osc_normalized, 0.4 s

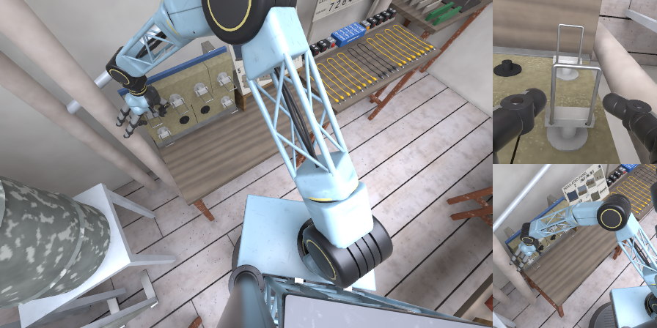R 480 679 310, 7 16 -98, -70 71 7, 56, tips 0 -40 176, 30 122 159, 0 38 178, -30 124 158. Base. Camera 1 213 1014, 41 6 -91, 14 -99 0

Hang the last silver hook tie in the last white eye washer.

[-0.280, -0.241, 0.298, 0.000, 0.000, 0.000, -0.06, 0.000, -0.089, 0.000, 0.000, 0.000, 0.000, 0.000, 0.083, 0.000, 0.000, 0.000, 0.000, 0.000, 0.000, 0.000]
